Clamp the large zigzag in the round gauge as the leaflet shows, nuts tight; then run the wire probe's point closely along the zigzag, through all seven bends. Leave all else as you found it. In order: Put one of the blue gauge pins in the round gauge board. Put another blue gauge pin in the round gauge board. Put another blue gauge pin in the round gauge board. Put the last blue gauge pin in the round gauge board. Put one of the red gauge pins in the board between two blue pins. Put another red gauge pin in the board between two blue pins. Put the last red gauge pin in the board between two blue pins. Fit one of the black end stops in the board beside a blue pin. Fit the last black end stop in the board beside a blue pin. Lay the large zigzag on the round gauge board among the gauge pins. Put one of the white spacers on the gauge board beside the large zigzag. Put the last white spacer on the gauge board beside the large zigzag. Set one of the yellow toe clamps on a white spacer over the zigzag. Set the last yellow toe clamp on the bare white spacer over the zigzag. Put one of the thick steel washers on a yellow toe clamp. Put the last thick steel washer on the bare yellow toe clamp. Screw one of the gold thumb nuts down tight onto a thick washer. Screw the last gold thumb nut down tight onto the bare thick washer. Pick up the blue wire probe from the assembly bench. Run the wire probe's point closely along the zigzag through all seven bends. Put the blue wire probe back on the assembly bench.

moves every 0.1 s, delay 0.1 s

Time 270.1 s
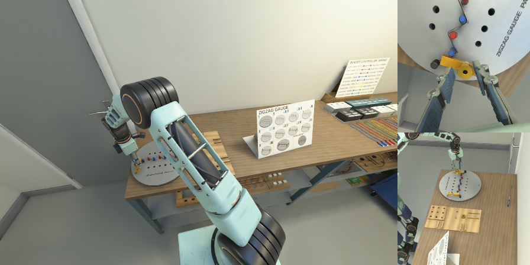C543 R413654358499600501584501445039e475536317

R499500500500473500476
R500500499500485500500
R501501500500494500500
R500500500499498500500
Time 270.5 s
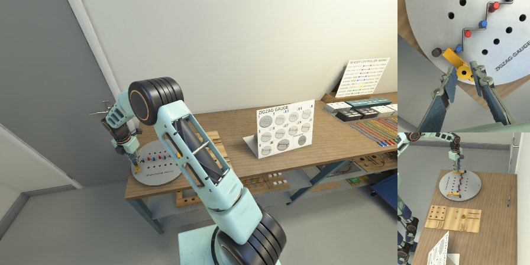C543 R413653358499600501595501470027e477537319

hold
hold
hold
hold
R500500500500511500500
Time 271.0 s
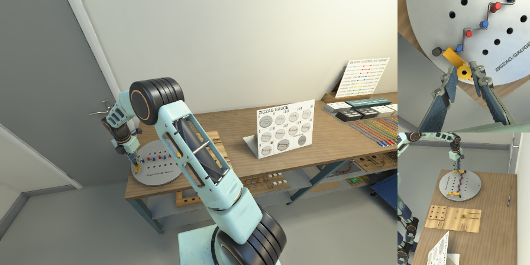C543 R413653358499600500596501471027e477537319

R500500500500524500500
R500500500500538500500
R500500500500548500500e489497486
R499500501501552501500
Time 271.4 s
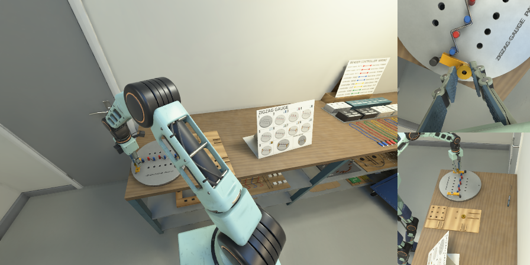C543 R413654358499600500567501426027e474536315

R498499501501554500500
R498499502501553500500
R498499503501553501500
R498499504501553501500
